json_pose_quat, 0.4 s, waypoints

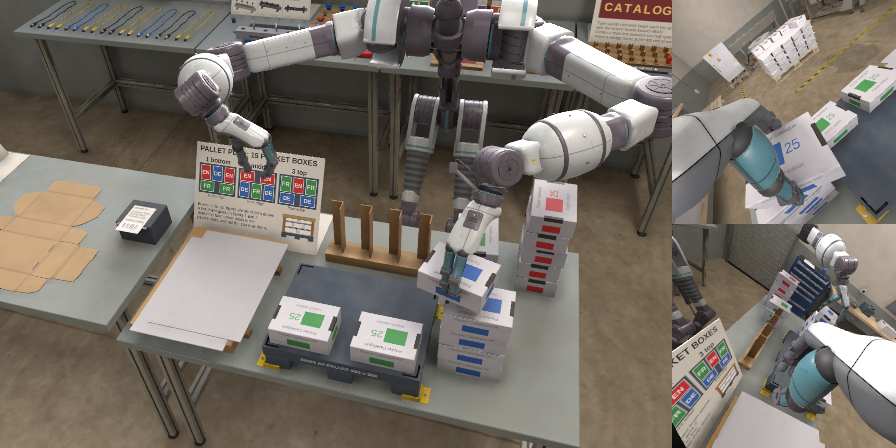R 631 -421 1082, 0 0 -100, 2 100 0, 31, tips 22 32 153, 30 83 155, 6 84 155. L 827 145 1028, 0 0 -100, -97 24 0, 106, tips 21 3 153, 30 -122 155, 6 -123 155. Base. Camera 1796 176 2035, -70 -23 -67, -27 96 -5
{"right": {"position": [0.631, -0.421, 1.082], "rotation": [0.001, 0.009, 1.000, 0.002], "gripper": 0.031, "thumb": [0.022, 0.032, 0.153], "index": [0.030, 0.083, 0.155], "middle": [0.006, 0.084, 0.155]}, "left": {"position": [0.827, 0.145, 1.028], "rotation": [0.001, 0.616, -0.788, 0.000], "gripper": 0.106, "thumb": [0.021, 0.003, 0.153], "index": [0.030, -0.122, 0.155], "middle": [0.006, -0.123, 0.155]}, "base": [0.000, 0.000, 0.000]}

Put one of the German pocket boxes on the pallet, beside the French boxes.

{"right": {"index": [0.030, 0.084, 0.155]}, "left": {"position": [0.808, 0.062, 1.029], "rotation": [0.001, 0.435, -0.900, 0.004], "gripper": 0.091, "thumb": [0.022, -0.033, 0.154], "index": [0.029, -0.100, 0.158], "middle": [0.006, -0.110, 0.155]}}
